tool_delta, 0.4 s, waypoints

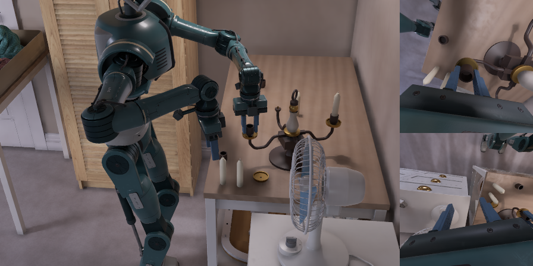R 9 859 1236, 9 100 1, -22 1 98, 60. L 144 963 1506, 2 100 -1, 99 -2 13, 30. Base. Camera 1940, -2 54 84, 100 3 0

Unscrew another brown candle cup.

R500500500 L501497501501501400496 B500500500
